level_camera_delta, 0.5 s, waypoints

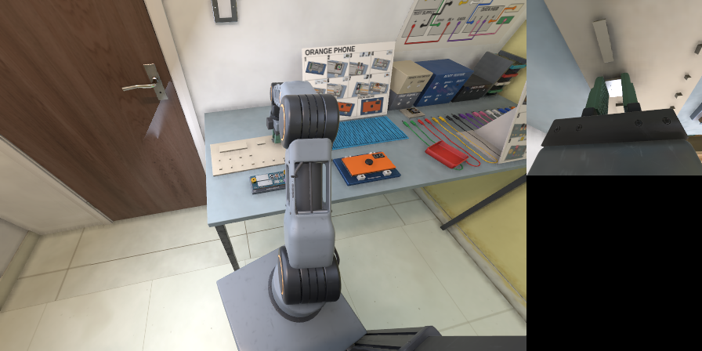R 61 519 630, 0 100 1, 23 1 -97, 23. Base. Head -27 51. Camera 545, 0 77 64, 100 0 0

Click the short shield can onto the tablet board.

R497480471500500500495 B500500500 E501499
